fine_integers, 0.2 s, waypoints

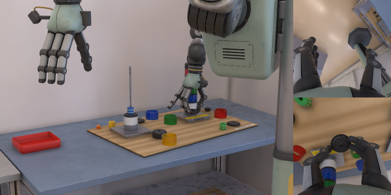R 366 -498 81, 5 7 -100, 61 78 9, 44, tips 0 -36 145, 23 24 147, 0 26 146, -23 92 138. L 339 445 406, 0 0 -100, 0 -100 0, 126, tips 0 76 145, 23 -74 147, 0 -74 147, -23 -74 147. Base. Camera -246 1357 608, 39 -89 -24, -92 -40 0
36571,-49807,8139,10135,29423,1379,4402,0,-3583,14466,2303,2358,14673,0,2589,14640,-2303,9235,13772,33870,44540,40580,31414,6,-37,12610,0,7573,14486,2303,-7409,14653,0,-7409,14653,-2303,-7409,14653,0,0,0

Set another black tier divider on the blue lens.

45719,-49693,8614,7089,30405,1618,2960,0,-3186,14377,2303,1816,14544,0,2225,14552,-2303,9260,13770,33809,44556,40568,31407,4,-17,12610,0,7573,14486,2303,-7409,14653,0,-7410,14652,-2303,-7410,14652,12,42,9
